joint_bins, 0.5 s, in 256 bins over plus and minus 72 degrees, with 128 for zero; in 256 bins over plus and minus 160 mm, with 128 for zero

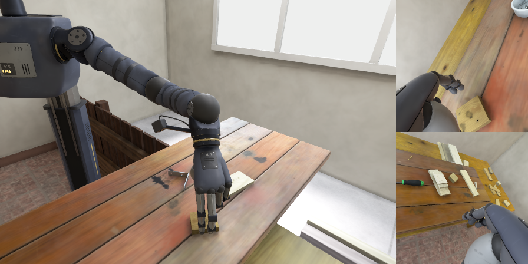R joints 98 13 -77 86 -118 94 -111, 591 20 267, 0 0 -100, 100 0 0, 96, tips 15 -12 123, 21 106 124, 4 106 125, -13 107 122, -28 104 102. L joints 39 58 -11 56 63 -65 -18, 578 637 45, 0 0 -100, -99 -12 0, 90, tips 15 6 124, 24 -98 126, 6 -100 125, -10 -40 66, -21 -39 59. Torso joints 704. Camera 956 611 430, -89 3 -45, 3 100 2

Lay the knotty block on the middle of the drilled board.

128 128 128 128 128 128 128 255 128 128 128 128 128 128 128 128 128 128 128 128 128 128 128 124 126 128 126 127 134 128 194 128 122 128 128 133 128 128 133 128 127 128 128 128 128 128 128
